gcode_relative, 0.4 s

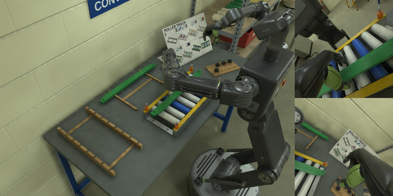R 406 -169 329, 0 0 -100, 99 -16 0, 33, tips 15 13 125, 15 80 126, 6 43 75, -10 40 66, -21 39 60. L 428 82 105, 0 0 -100, 100 1 0, 52, tips 15 -13 124, 24 -80 126, 6 -81 125, -10 -41 64, -22 -40 58. Base. Camera -157 1108 1156, 45 -55 -70, -77 -64 0

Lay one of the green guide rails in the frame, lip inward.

T1 G91 G1 X9.1 Y36.4 Z-89.2 A0.0 B0.3 C4.0 S33.8
T2 G91 G1 X0.6 Y23.9 Z17.7 A-0.4 B-0.3 C23.0 S52.0
T2 M100 (ring) 0.1 0.6 1.8
T2 M100 (little) 0.9 0.6 1.5
